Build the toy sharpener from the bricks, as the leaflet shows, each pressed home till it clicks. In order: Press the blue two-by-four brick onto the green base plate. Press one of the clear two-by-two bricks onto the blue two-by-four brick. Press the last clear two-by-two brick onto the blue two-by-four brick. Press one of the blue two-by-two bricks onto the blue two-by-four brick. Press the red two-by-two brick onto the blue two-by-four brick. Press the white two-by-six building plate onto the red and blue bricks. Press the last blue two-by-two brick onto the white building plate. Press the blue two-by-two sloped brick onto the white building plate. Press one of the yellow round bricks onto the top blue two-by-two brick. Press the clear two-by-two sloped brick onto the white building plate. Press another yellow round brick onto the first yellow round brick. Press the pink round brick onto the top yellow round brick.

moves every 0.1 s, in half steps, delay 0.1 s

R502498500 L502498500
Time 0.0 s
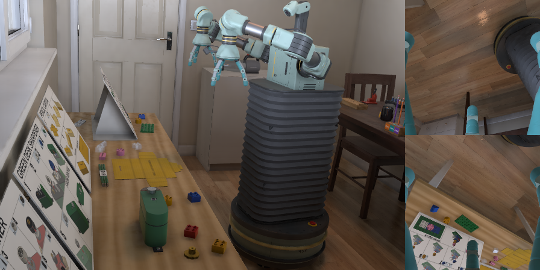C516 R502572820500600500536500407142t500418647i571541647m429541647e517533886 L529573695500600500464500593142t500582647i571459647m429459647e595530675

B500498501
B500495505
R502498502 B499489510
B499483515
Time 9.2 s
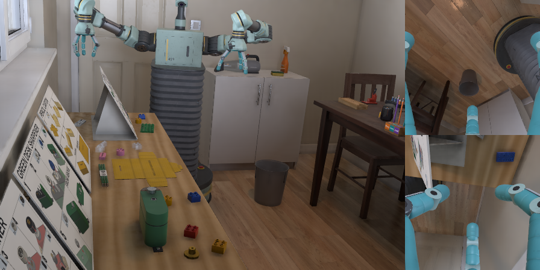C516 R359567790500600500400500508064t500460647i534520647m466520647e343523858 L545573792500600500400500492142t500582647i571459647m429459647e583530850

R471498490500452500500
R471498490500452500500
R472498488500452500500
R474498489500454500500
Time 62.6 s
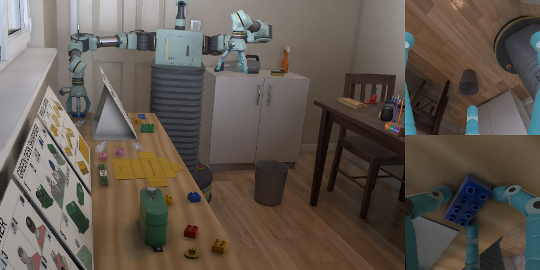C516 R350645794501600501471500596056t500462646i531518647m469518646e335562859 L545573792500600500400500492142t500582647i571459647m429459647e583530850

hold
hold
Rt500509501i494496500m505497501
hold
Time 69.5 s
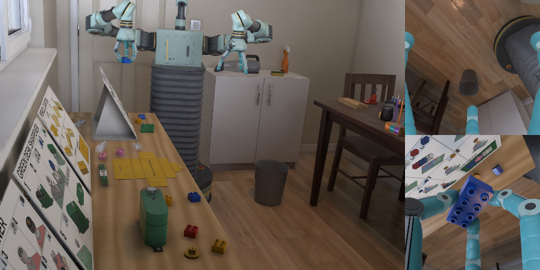C516 R413571785501600500582499557037t500473647i522514646m477515647e364534831 L545573792500600500400500492142t500582647i571459647m429459647e583530850

R597524452500546500500
R595524449498546500500
R594528449498546500500
R583536449498540500500
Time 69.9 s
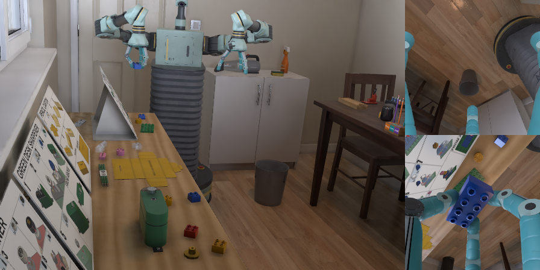C516 R429575777501600500594499533037t500473647i522514646m477515647e378538822 L545573792500600500400500492142t500582647i571459647m429459647e583530850

R572546453498534498500
R550564461498524500500
R533580466498514500500
R519594467
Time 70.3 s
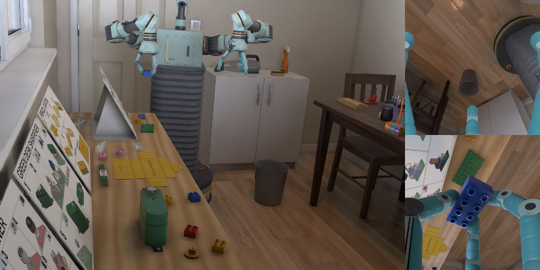C516 R442583768501600499599499513037t500473647i522514646m477515647e392543816 L546573792500600500400500492142t500582647i571459647m429459647e583530850

R512600468
R507606467
R503610466
R502610470
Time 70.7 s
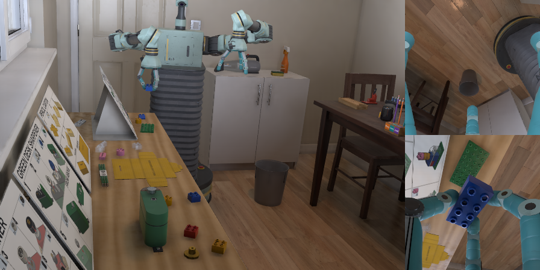C516 R445600762501600499599499510037t500473647i522514646m477515647e397554814 L546573792500600500400500492142t500582647i571459647m429459647e583530850

R501606474
R500604480
R499602484
R498594489
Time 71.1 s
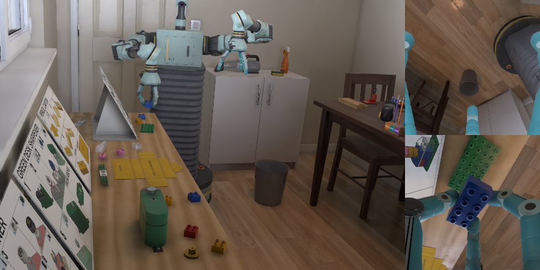C516 R446618757501600499599499510037t500473647i522514646m477515647e401565813 L546573792500600500400500492142t500582647i571459647m429459647e583530850

R497582495
R500566500
R501550504
R501530504
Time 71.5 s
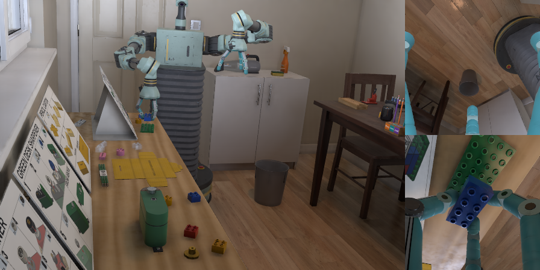C516 R446633755501600499599499510037t500473647i522514646m477515647e404573814 L546573792500600500400500492142t500582647i571459647m429459647e583530850

R499512504500502500500
hold
hold
hold
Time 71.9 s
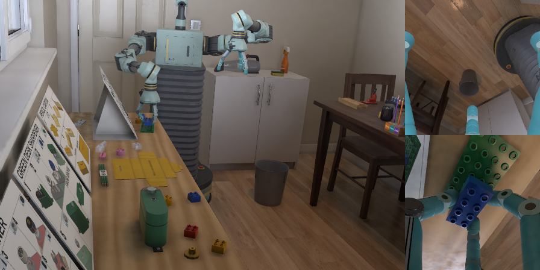C516 R446637755501600499600499510037t500473647i522514646m477515647e405576815 L546573792500600500400500492142t500582647i571459647m429459647e583530850

hold
R497496504
R495496503
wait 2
R497496504
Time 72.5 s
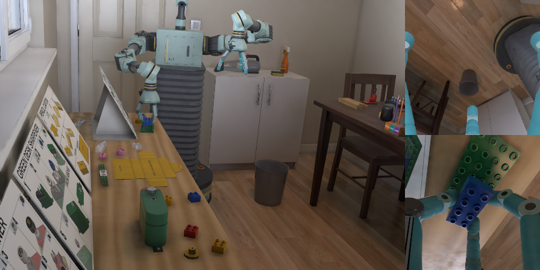C516 R445637755501600499600499509037t500473647i522514646m477515647e404576815 L546573792500600500400500492142t500582647i571459647m429459647e583530850

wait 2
R499500504
R499502504
R499506504498500500500
R499508504
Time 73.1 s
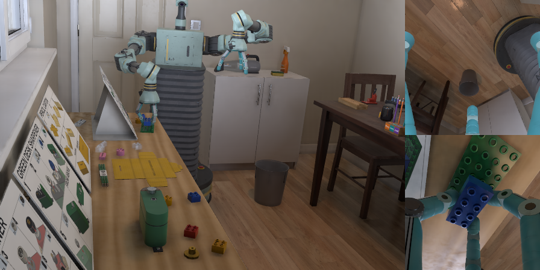C516 R445638756501600499600499509037t500473647i522514646m477515647e404576815 L546573792500600500400500492142t500582647i571459647m429459647e583530850

R499512504498500502500
R500514502
R502514502
R499512504500502502500
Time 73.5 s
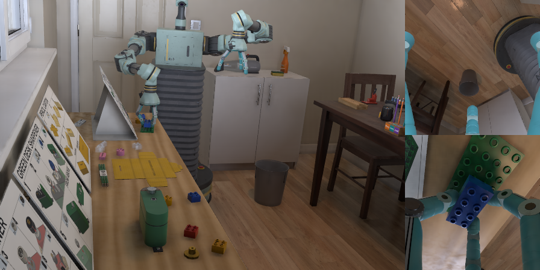C516 R446640756500600498600500509037t500473647i522514646m477515647e404577815 L546573792500600500400500492142t500582647i571459647m429459647e583530850

R499508504
R497504504
hold
R499500504498500500500
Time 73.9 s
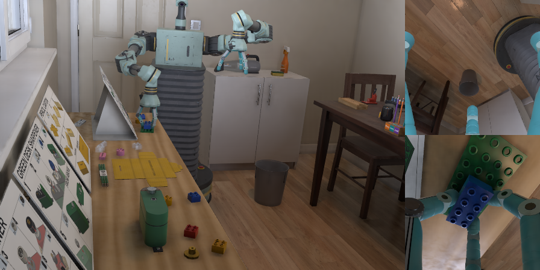C516 R446642756499600498600501509037t500473647i522514646m477515647e405578815 L546573792500600500400500492142t500582647i571459647m429459647e583530850

R500498502
hold
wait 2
R497496504502500498500
hold
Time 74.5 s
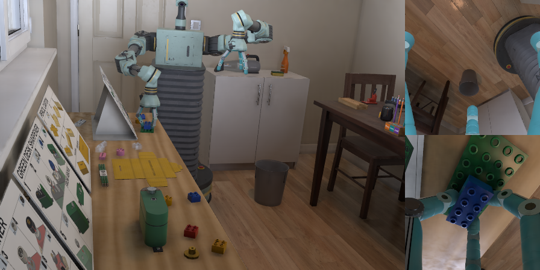C516 R446642756499600497600501509037t500473647i522514646m477515647e405579815 L546573792500600500400500492142t500582647i571459647m429459647e583530850

hold
R498498502
R498500502
R497502504
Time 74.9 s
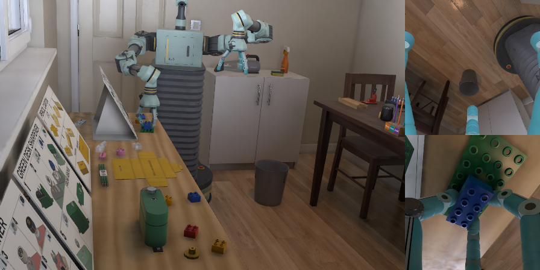C516 R446642756500600498600500508037t500473647i522514646m477515647e405578815 L546573792500600500400500492142t500582647i571459647m429459647e583530850

hold
R499502504
R499504504t500501499i502499500m500498499
R499506504t500502499i503498500m499497498
Ri504498501m499497499
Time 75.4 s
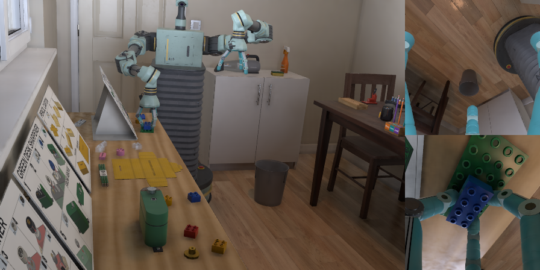C516 R446642756500600498600500509038t500472647i522514646m477515647e405579815 L546573792500600500400500492142t500582647i571459647m429459647e583530850

Ri504497501
Rt500503499i505496501
Ri505495501m500497499
R497506504
hold
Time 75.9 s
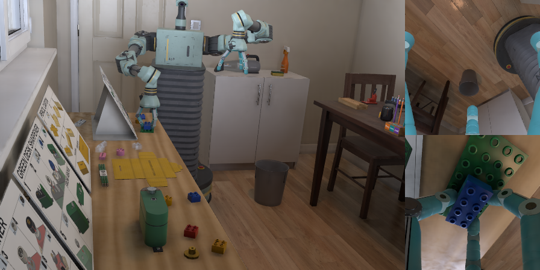C516 R446643756500600498600500508039t500471647i522513646m477515646e406579815 L546573792500600500400500492142t500582647i571459647m429459647e583530850

hold
R497508504
hold
R497510504
R497512504
R497514504
hold
Ri504497501
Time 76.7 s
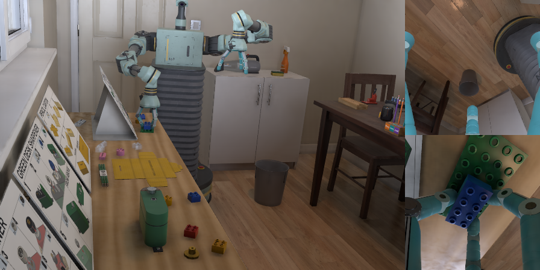C516 R446643756500600498600500508039t500471646i523513646m477515646e406579815 L546573792500600500400500492142t500582647i571459647m429459647e583530850

Rt500503499
Rm499497499
hold
R495514503
Rt500503499i503498501
hold
R497510504
R497506504
R497504504
R497500504
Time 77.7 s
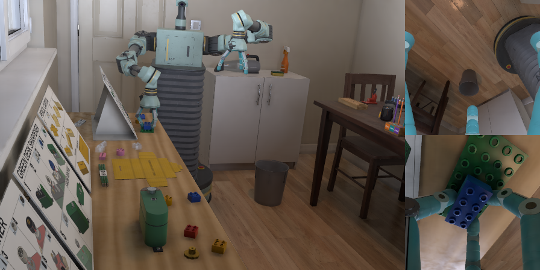C516 R446643756500600498600500508039t500470646i522513646m477514645e406579815 L546573792500600500400500492142t500582647i571459647m429459647e583530850

R497496504
hold
hold
Rt500503499m499497499
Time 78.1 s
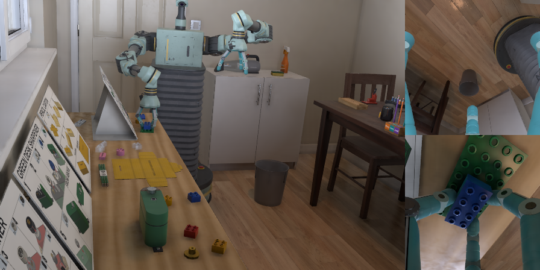C516 R446643756500600498600500508039t500470646i522513646m477514645e406579815 L546573792500600500400500492142t500582647i571459647m429459647e583530850

hold
Ri502498501
hold
hold
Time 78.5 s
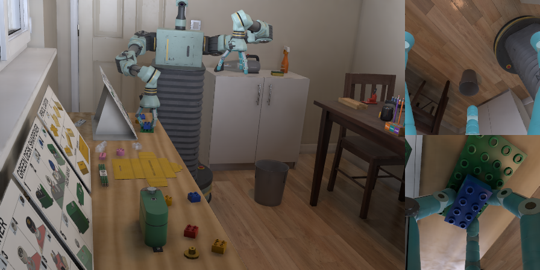C516 R446643756500600498600500508039t500469646i522513646m477514644e405579815 L546573792500600500400500492142t500582647i571459647m429459647e583530850

R498498502
Rt500497500i505503499m495503499
Rt500495500i504502499m496503499
Rt500494500i504502499m496502499
Rt500498500i506503499m494504500
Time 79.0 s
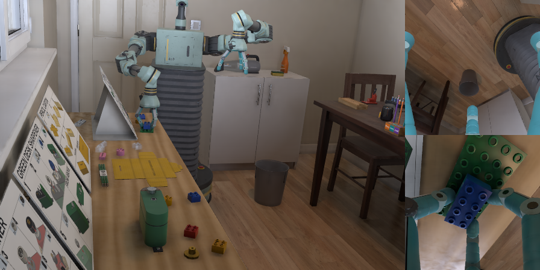C516 R446643756500600498600500508045t500467646i525514646m474515644e405579815 L546573792500600500400500492142t500582647i571459647m429459647e583530850

Rt500502500i507504501m495503501
Ri505503501m497501501
Rt500501500m499500502
Ri501501501
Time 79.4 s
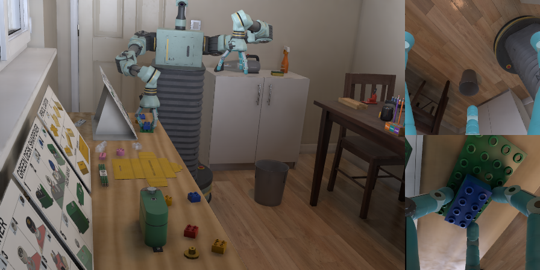C516 R446643756500600498600500509054t500466646i531517646m469518644e405579815 L546573792500600500400500492142t500582647i571459647m429459647e583530850

Rt500499501i500500501m501500502
hold
Rt500499500i499500500
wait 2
R497494504
R495490503
R495488503
R495490503
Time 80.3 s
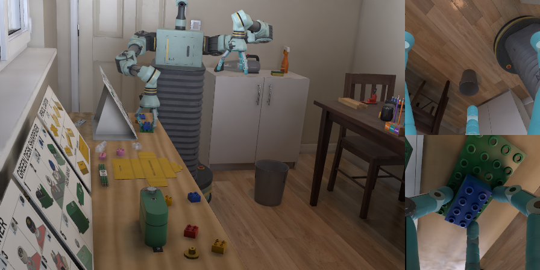C516 R446642756500600498600500509055t500465646i531518647m469518647e405579815 L546573792500600500400500492142t500582647i571459647m429459647e583530850

R497492504
hold
hold
hold
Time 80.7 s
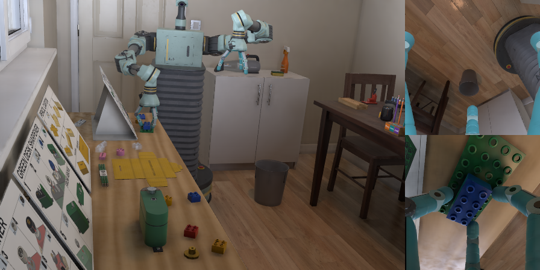C516 R445641756500600498600500509055t500465646i531518647m469518647e405578815 L546573792500600500400500492142t500582647i571459647m429459647e583530850

Rt500504500i496498500m503498500
Rt500511500i489494500m510494500
Rt500511500m510494500
Rt500501500i497498499m503498499
Rt500506497i493495496m507494496
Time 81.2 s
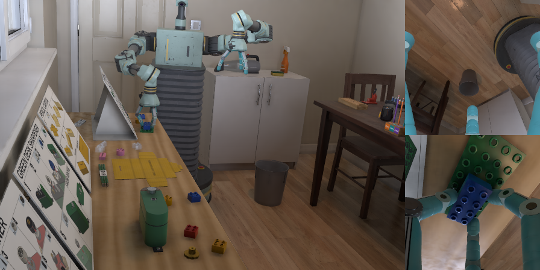C516 R445641756500600498600500509041t500471647i524515647m476516647e405578815 L546573792500600500400500492142t500582647i571459647m429459647e583530850

Rt500513494i486490492m514490492
Rt500516493i484489492m516489492
Rt500517493i485489492m515489492
Rt500517494i490489494m510489495
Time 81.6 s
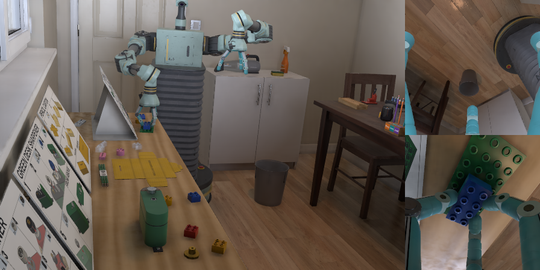C516 R445641756500600498600500509029t500472646i514513643m486513643e405578815 L546573792500600500400500492142t500582647i571459647m429459647e583530850

Rm507489496
Ri494488496
hold
hold
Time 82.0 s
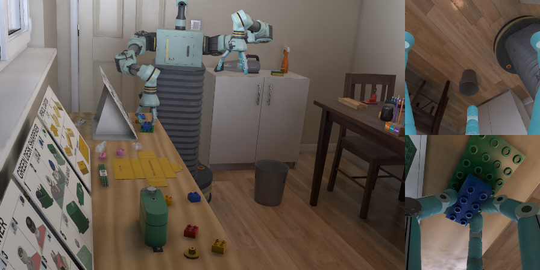C516 R445641756500600498600500509027t500471646i512513643m488513643e405578815 L546573792500600500400500492142t500582647i571459647m429459647e583530850

R498498502t500518493i495488495m505488495
R498500502
R500500502i496487495m504487495
R499502504
hold
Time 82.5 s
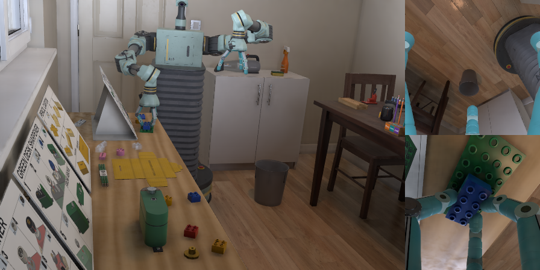C516 R445641755500600498600500509027t500471646i512513643m488513643e405578815 L546573792500600500400500492142t500582647i571459647m429459647e583530850

R500502502
Ri497486495
Rm503487496
hold
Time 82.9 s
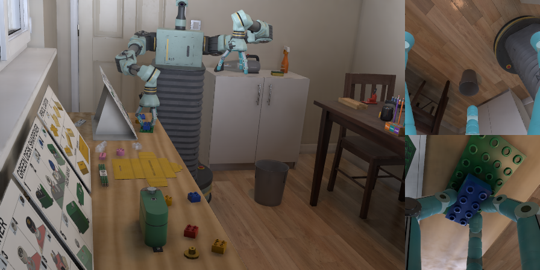C516 R445642755500600498600500508026t500471646i512512643m488512643e405578815 L546573792500600500400500492142t500582647i571459647m429459647e583530850

hold
R497502504
R497504504i498486496m502486496
R497506504
hold
R497508504i499486496m501486497
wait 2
R497510504
Ri500485497m500486497
hold
R498512502
hold
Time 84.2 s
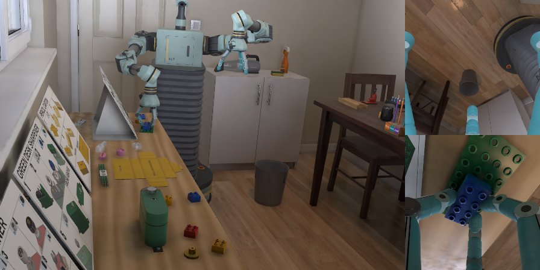C516 R445642755500600498600500508027t500470646i513512643m487512643e405578815 L546573792500600500400500492142t500582647i571459647m429459647e583530850

Ri501485497m499486497
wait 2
R495514503
R495516503
R495518503
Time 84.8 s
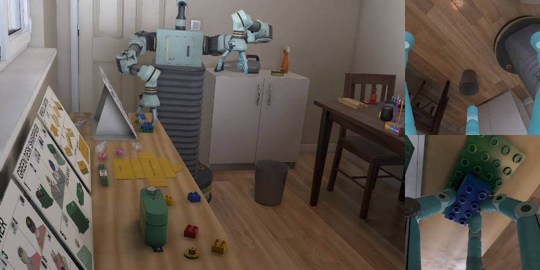C516 R446642755500600498600500508027t500470646i513511643m488511643e406578815 L546573792500600500400500492142t500582647i571459647m429459647e583530850

R495520503
hold
R495522503t500519493i492491494m508491495
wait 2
Ri495489496m505490496
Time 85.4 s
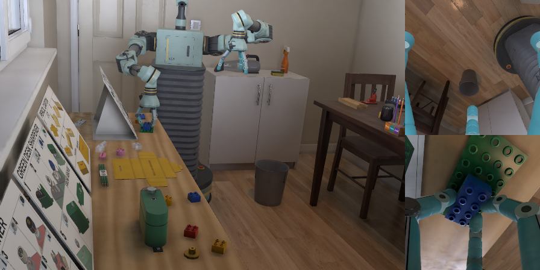C516 R445643755500600497600500508025t500471646i511513642m489513642e406579815 L546573792500600500400500492142t500582647i571459647m429459647e583530849

Ri494490496m505490496
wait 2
R497510504
R497506504
R497502504
R497498504
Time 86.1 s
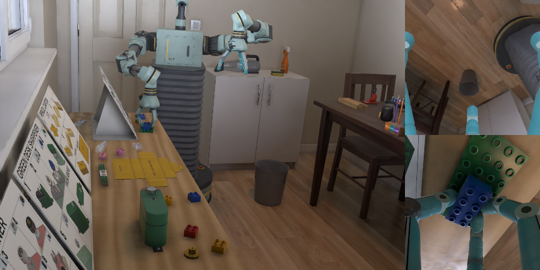C516 R445643755500600498600501508025t500471646i510513642m490513642e406579815 L546573792500600500400500492142t500582647i571459647m429459647e583530850

hold
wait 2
Rt500509498i497495498m503495498
Rt500499500i500499500m501500500
Rt500499500i501501500m499501500
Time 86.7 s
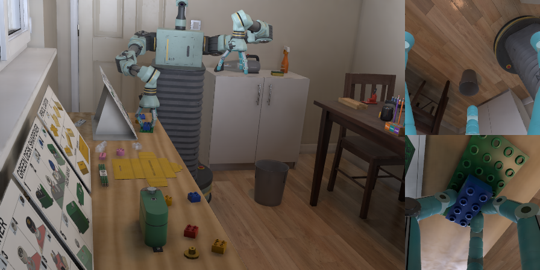C516 R445643755500600498600500508027t500471646i511514642m489514642e405579815 L546573792500600500400500492142t500582647i571459647m429459647e583530850

Rt500498500i503501500m497501500
Rt500497500i504501500m496501500
Rt500495500i511503502m489503502
Rt500493500i515504503m485503503
Rt500493500i513502503m488502503
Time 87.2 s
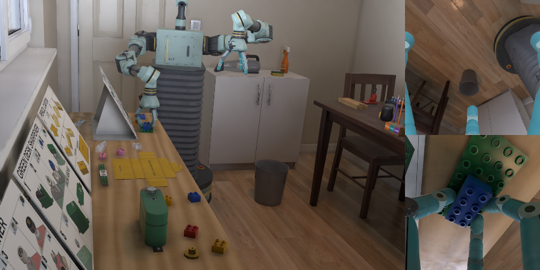C516 R445643755500600498600500509035t500467646i515516642m485516643e405579815 L546573792500600500400500492142t500582647i571459647m429459647e583530850

Rt500500501i508500502m492501502
Rt500504501i506499503
Ri505500502m498500501
Rt500502500i505500502
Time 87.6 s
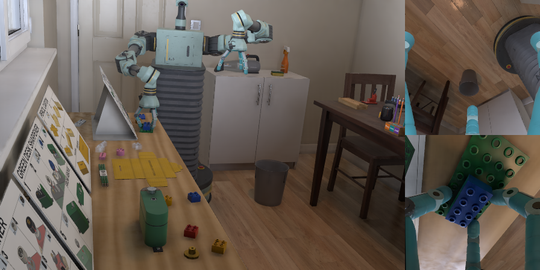C516 R445643755500600498600500509050t500464647i527517645m472517646e405579815 L546573792500600500400500492142t500582647i571459647m429459647e583530850

Ri505500502m499499501
Ri505501502
R499498504i505501502
R499492506i505501502
R499484506i505501502
R499474504i504501501
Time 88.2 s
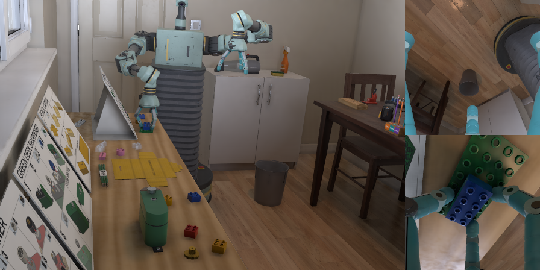C516 R445642755500600498600500508051t500466647i530516647m471517647e405578815 L546573792500600500400500492142t500582647i571459647m429459647e583530850

R495464503i498500499
R487462504
R483468503i497500499
R487478502
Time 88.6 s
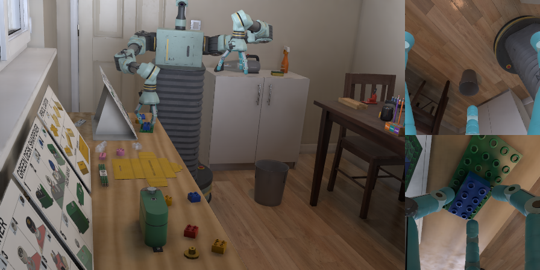C516 R445638756500600498600500509052t500466647i531517647m471517647e403576815 L546573792500600500400500492142t500582647i571459647m429459647e583530850

R493490503
hold
hold
R500496502t500505500i495497500m504498500
R500494500m505497500
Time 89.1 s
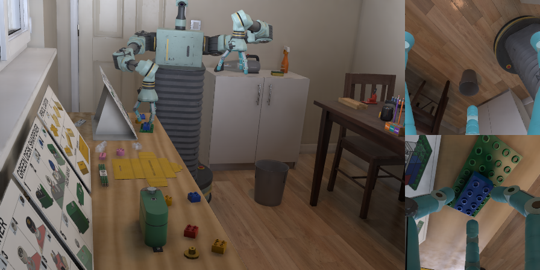C516 R443635756500600498600500509052t500466647i530517647m471517647e402574815 L546573792500600500400500492142t500582647i571459647m429459647e583530850

Rt500505500i495497500m505497500
R500496500t500505500i495497500m505497500
R500500502t500505500i495497500m505497500
Rt500505500i495497500m505497500
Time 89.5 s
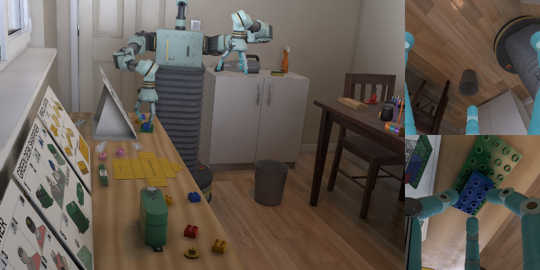C516 R443635755500600498600500509039t500473647i524514647m476514647e402574815 L546573792500600500400500492142t500582647i571459647m429459647e583530850

R500502502t500505500i494497500m505497500
R500504502t500505500i494497500m505497500
R502504502t500505500i494497500m505497500
R501506504t500505500i494497500m505497500
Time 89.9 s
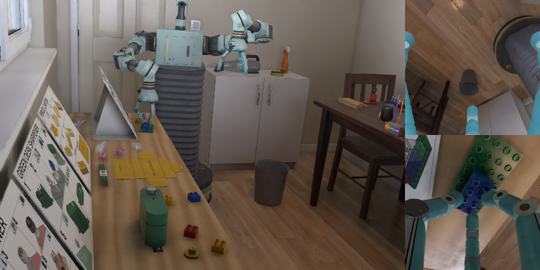C516 R443636755500600498600500509025t500479647i518510647m482510647e403574815 L546573792500600500400500492142t500582647i571459647m429459647e583530850

R499506504t500505500i494497499m506497499
R499508504t500505500i494496499m506497499
R499508504t500505500i495497500m505497500
R499510504t500505500i496497500m504497500
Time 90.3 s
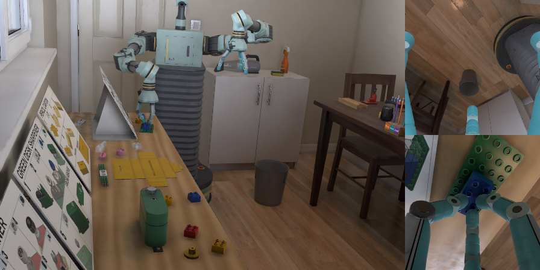C516 R444637755500600498600500509010t500485647i510506647m489507647e403575815 L546573792500600500400500492142t500582647i571459647m429459647e583530850

R497512504t500505500i497498501m504497500
R495516503t500505500i496498501m505498500
R497520506t500506499i497499500m504498500
R497522506t500505498i495498498m505497498
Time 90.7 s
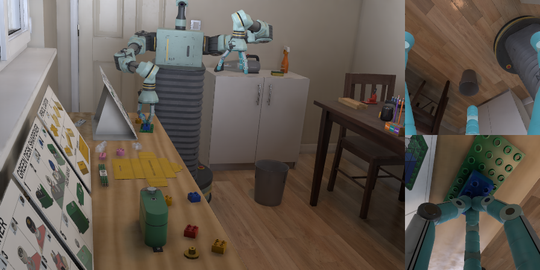C516 R444637755500600497600500509000t500491647i506503647m493504647e403576815 L546573792500600500400500492142t500582647i571459647m429459647e583530850

R497526506t500511495i487492492m513492492
R497528506t500516491i480488486m520488486
Rt500517490i478487484m521487485
hold
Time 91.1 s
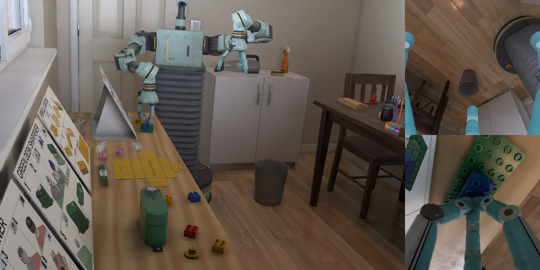C516 R444638755500600497600500508000t500493646i505503647m494504646e404576815 L546573792500600500400500492142t500582647i571459647m429459647e583530850

hold
R497518506
R497510506
R497502504
R495492503
R495480503
